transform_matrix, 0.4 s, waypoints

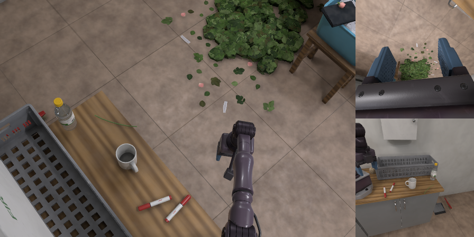R 326 -25 1265, -6 0 -100, 5 100 0, 70. Camera -75 168 2378, 42 -1 -91, 8 -100 5
matrix: -0.997 0.049 -0.056 0.326 0.049 0.999 0.003 -0.025 0.056 0.000 -0.998 1.265; gripper: 0.070

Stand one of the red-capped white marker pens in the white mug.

matrix: -0.886 0.307 -0.346 0.292 0.287 0.952 0.109 0.025 0.363 -0.003 -0.932 1.132; gripper: 0.046
